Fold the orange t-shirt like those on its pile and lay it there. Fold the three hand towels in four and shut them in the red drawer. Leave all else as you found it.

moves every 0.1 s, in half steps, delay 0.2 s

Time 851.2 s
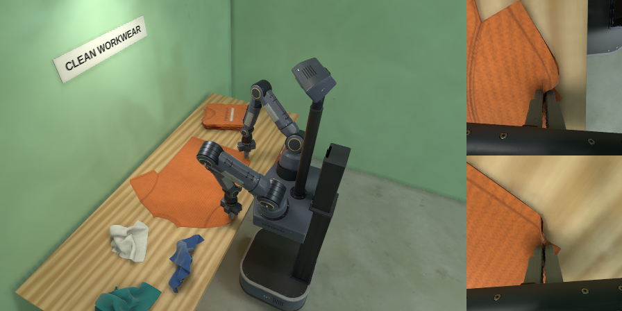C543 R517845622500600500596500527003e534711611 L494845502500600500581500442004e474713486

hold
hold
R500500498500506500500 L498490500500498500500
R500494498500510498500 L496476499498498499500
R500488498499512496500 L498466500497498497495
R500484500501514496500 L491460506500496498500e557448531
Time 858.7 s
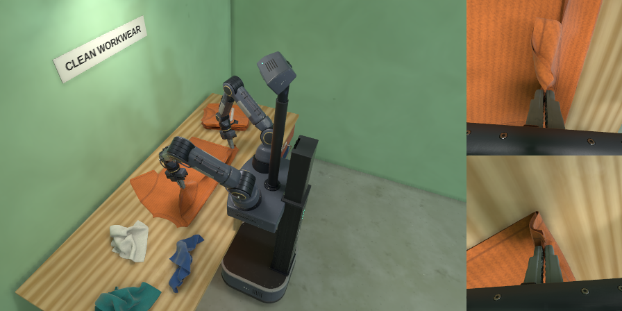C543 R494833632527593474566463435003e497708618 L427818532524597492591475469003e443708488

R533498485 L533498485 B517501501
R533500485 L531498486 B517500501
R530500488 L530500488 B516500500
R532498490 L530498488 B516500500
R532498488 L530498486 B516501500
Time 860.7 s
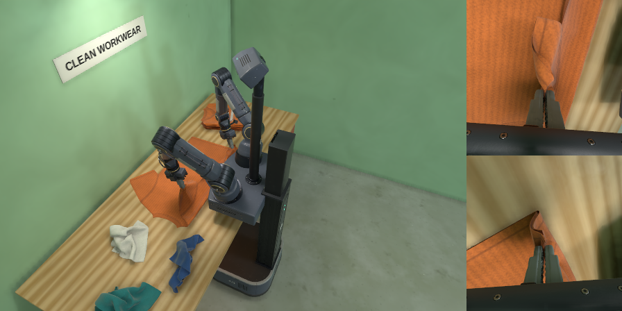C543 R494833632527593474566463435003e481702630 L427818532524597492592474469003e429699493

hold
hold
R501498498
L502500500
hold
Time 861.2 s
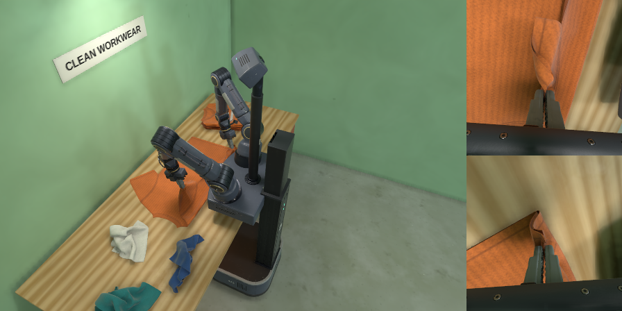C543 R494833632527593474566463435003e480702630 L427818532524597492592474469003e428699493

hold
L500500500
R498500500498502499500 L496504501499498496500
R494504501495502495500 L489510505498498490500
R489506505492504492500 L482520509494498485500
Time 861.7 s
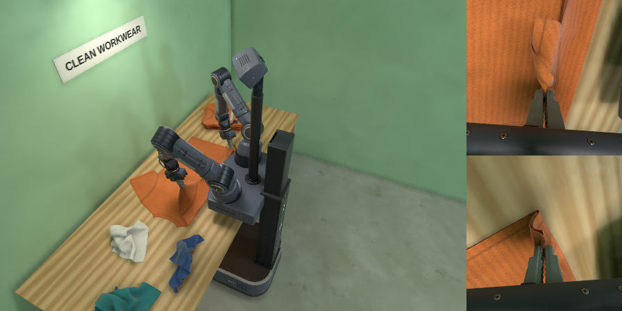C543 R494833632527593474566462435003e480702630 L426819532524597492591474469003e428699493

R487508507491506488500 L476526510493496481500
R487510505489508488500 L475530508493496481500
R490510502487510489500 L475532508495496479500
R492510502487512489500 L478534510495496479500
R495512503487514489500 L480536509494494477500
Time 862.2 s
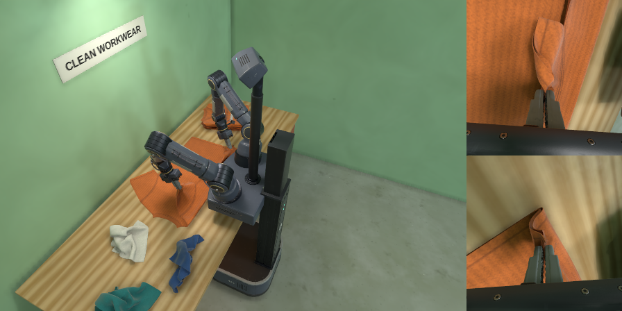C543 R490836633533588465560452436003e475708632 L421825535538592488587460473003e419708496

R497512503487516489500 L485536506492494477500
R496512501485518489500 L488540503492496477500
R498512500485518489500 L493540504494496477500
R500512498485516489500 L495538503495496479500
R500510500488512493500 L496530501496496483500
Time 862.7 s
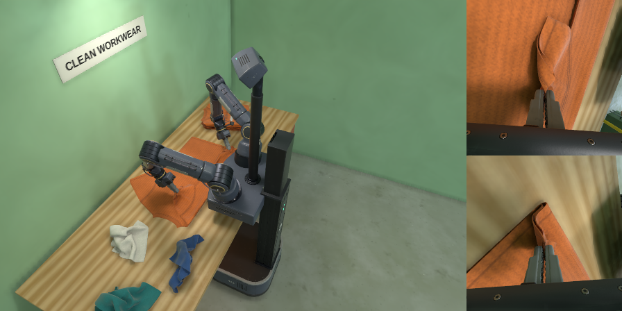C543 R489839634535579450545439435003e472717638 L416834537557581485578441479003e408725502

R500506500493508496500 L498520500497498488500
R502502500
L502502500
hold
hold
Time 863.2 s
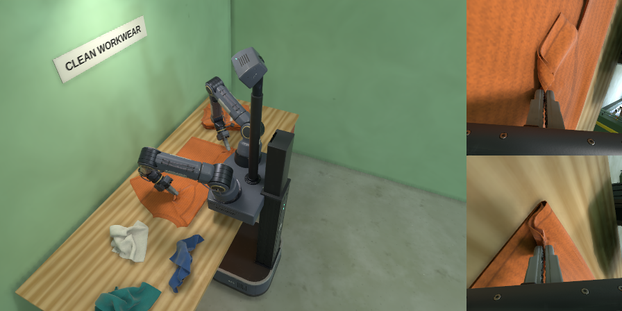C543 R488841634535573442537432437003e471723643 L415840537566573484571432483003e403737504

hold
L494500501
R501500498500500500514 L491500504500500500514
R501500498500500500512 L491498504500500500512
R502498500500500500527 L494498501500500500527
R502496500 L496496501
R500494502500500500524 L498494500500500500519
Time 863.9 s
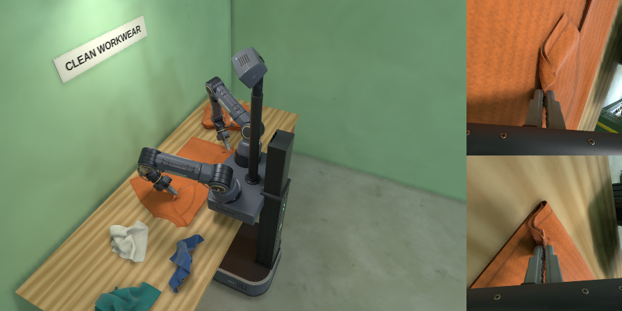C543 R488841634535573442537432437003e471723643 L414840538566573484571432483012e403737505

R499492504 L498492500
R496490507500500500508 L496492501500500500519
R492492510 L489492505
R488494518 L481492507
R484492527 L470490512
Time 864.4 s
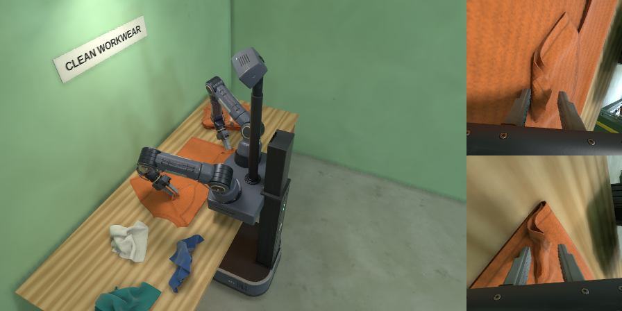C543 R488839635535573442537432437038e471723643 L412839538566573484571432483038e403737505

R483490529 L464490513
R488492519 L475494508
R496498507500500500505 L492498502500500500505
hold
hold
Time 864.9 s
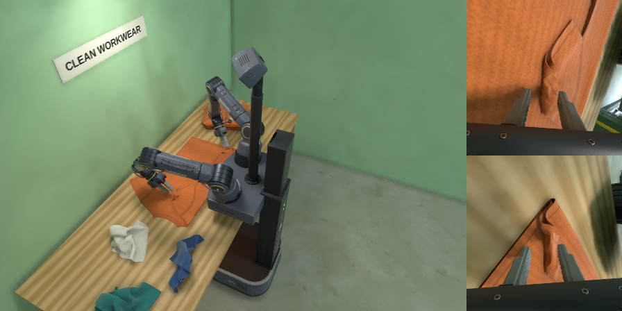C543 R484838641535573442537432437038e471723643 L405837541566573484571432483038e402739507

hold
R502498500500500500497
L502498500500500500497
hold
R502500500500500500507
hold
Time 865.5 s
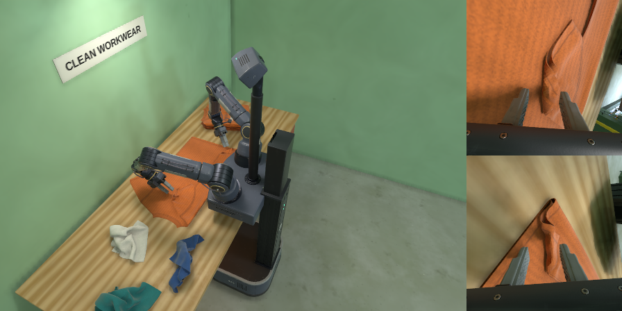C543 R484838641535573441537432437043e471723643 L405837541566573484571432483043e402739507

hold
R492490508505502503500 L486492503501500506500
R482480519512504507504 L472482511503500514504
R469472531519504512500 L455472520505500521500
R459470535522504513500 L448470524506500523505
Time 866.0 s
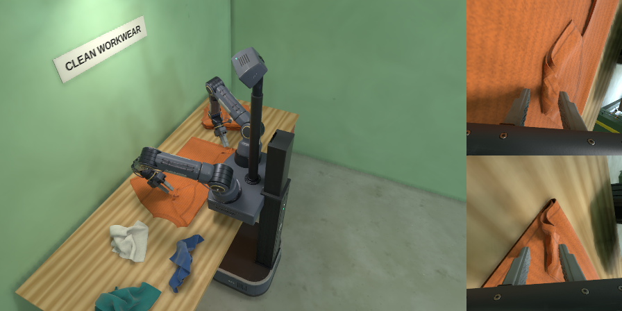C543 R484837642535574442537432436040e471723643 L404837542566574484572433483040e402739508

R445470537524504514500 L435468529507500527500
R434470533526504514500 L429470531507500529500
R424470532528504513500 L424470534508500531500
R417470532529504515504 L424470534508500533500
R411474531529504515500 L423472536508500533500
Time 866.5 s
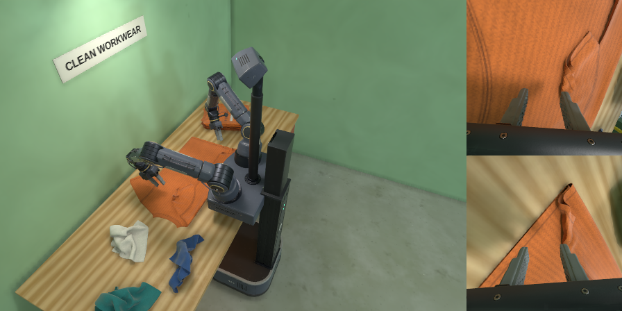C543 R471830651524587457541451423044e474713637 L390829548548587488585451479045e405732509

R409478532529504515500 L425476536508498531500
R407486530528504513500 L422486534506500530500
R410494529526504514497 L422496534506500530500
R412510529522502513500 L422512534506500525500
R417524530519500510500 L422526533506500523500
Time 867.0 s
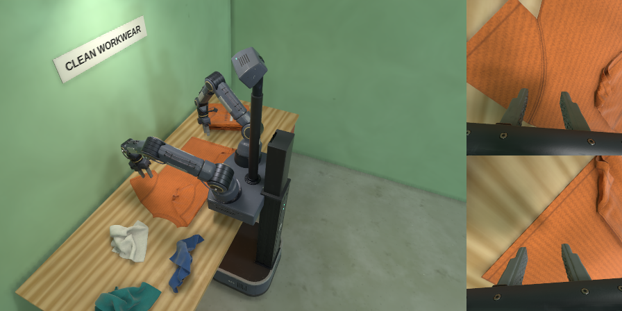C543 R448824659511597480543477413048e471708628 L369823558523597495595477477045e407729514

R428534525517500508500 L429536529505500519500
R437536518517500508500 L439536526504500517500
R454530514512500507500 L455530520503500512500
R470524510507500504500 L469522514502500510500
R485514506 L483514506
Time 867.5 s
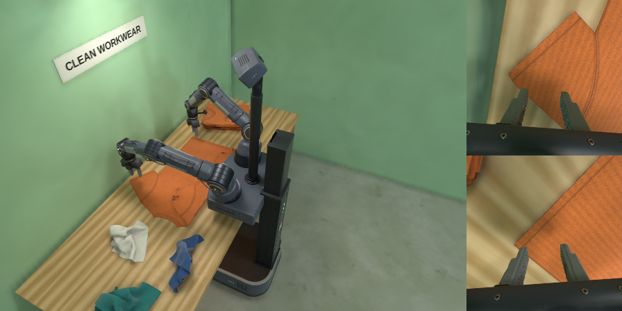C543 R428830666502600496543496410045e462716624 L350830566504600499597496477045e405740522

R496504501502500501500
R502498500 L501498498
hold
L502498500
hold
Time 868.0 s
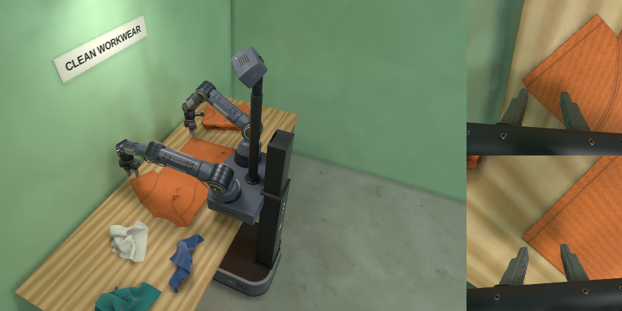C543 R423834668500600500543500410045e460720624 L346833568500600500597500477045e404745524

R509494494 L511494495
R520486482498500499500 L530486488500500498500
R534478473495502497500 L548478479499500494500
R546472463493502498500 L565474473498500492500
R556470455491502498500 L578472467498502492500
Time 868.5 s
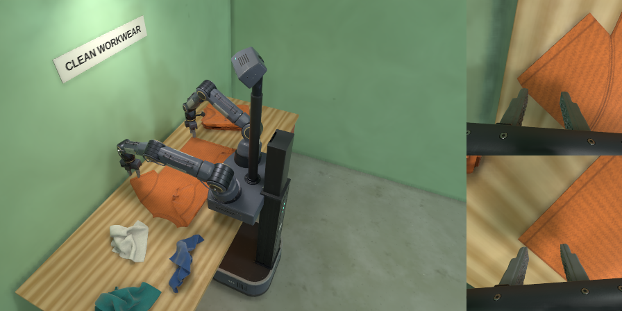C543 R426832666501600499543499410045e460718623 L349832567501600500597499477045e405742523

R563470449491502496500 L588470465498502490500
R567474446490504494500 L590472463498500490500
R568476443490504494500 L591476462498500490500
R569480445491502496500 L591480462497500488500
R569484445491502496500 L591484462497502488500
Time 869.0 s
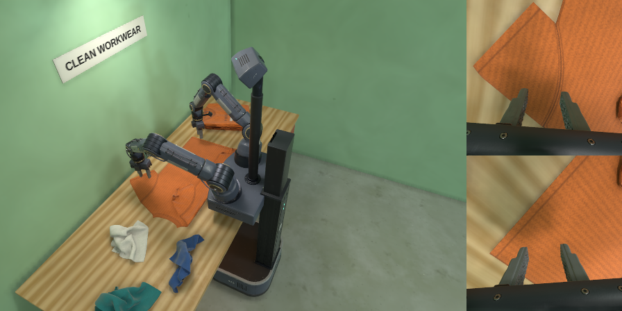C543 R441826654504600492540491409045e468707620 L369825558508600498597492476045e409724513

R569490445491504496500 L588488463498502490500e518466464
R570494445490504494500 L590494463497502488500e518470466
R576496441490502494500 L595496459497502488500
R580500440488502495500 L599498458497502488500
R583502437488502495500 L602500455497502486500
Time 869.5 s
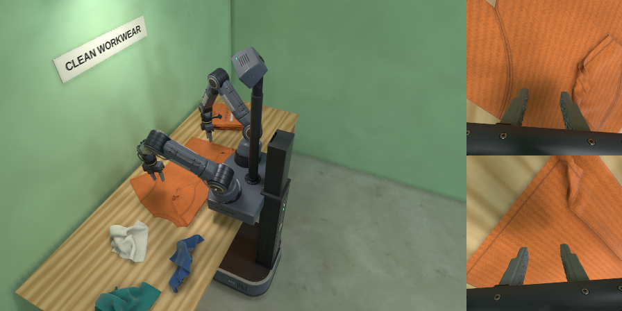C543 R458823640507598483538482409045e478698618 L392822549517598495595483475045e415713504

R586506434488502495500 L606506454497502486500
R584510435488502495500 L602508455497502486500
R581514438488504495500 L597510459497502486500
R570518449489502497500 L580516467497502488500
R556524459491502496500 L561522474498502490500
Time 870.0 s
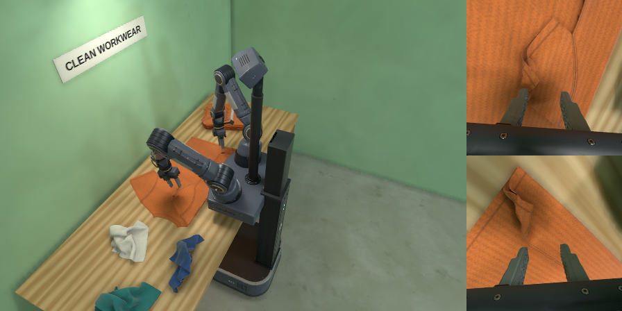C543 R479825623511596474535472411045e486693619 L418824537527596492592472474045e421706499

R542536471493502498500 L547536482
R530548480 L532552488
R520542489 L521560493500500498500
R509522496 L512552497
L505534497
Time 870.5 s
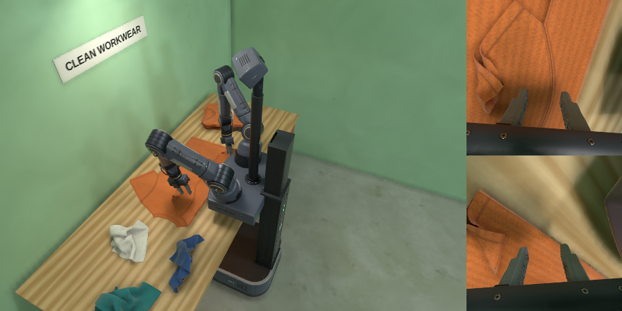C543 R491834615512594468533466412045e484699629 L431833532532594490590466474045e419708500

L503514497
hold
hold
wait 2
R502502501493500496500
R503504503484500494500
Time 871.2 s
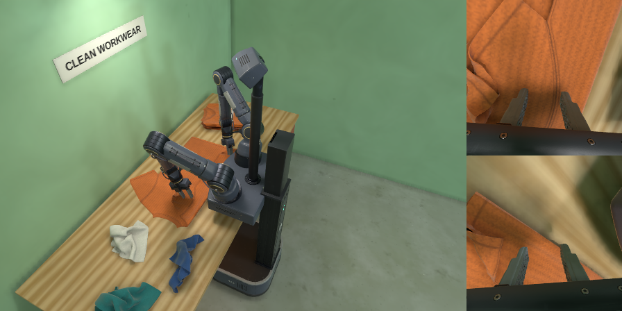C543 R491835615512594468533466412045e483702632 L432839532533594490590466474045e415714503

R503506503480500493500
R503506503480500493500 L502498500
R505506503482498492500 L502496500
R503506505482500494500 L500498500500502500500
R500506508489500497500 L492502502
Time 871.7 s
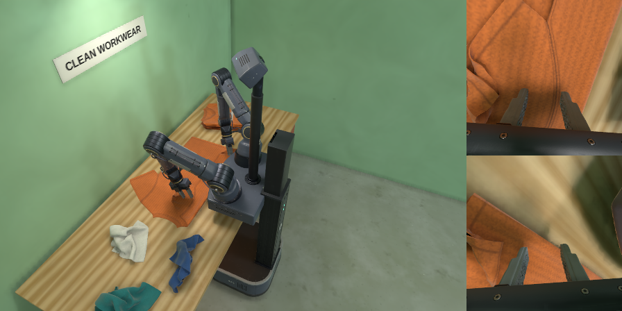C543 R492836615517588456531453417045e480706635 L432839532533594490590466474045e415713503

R498508515 L485504504
R493508522 L474506505
R491506529500500500500 L467504508
R489504536 L459502510
R489502538 L458500513
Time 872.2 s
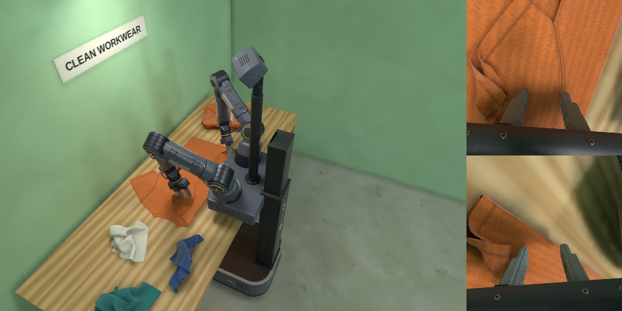C543 R491838619519584449530446422045e478711639 L429840533533594490590465473045e414715503

R486500543 L456502513
R486500543 L456500513
R485500545 L456500513
R486500543 L460498512
R484500543 L460500512
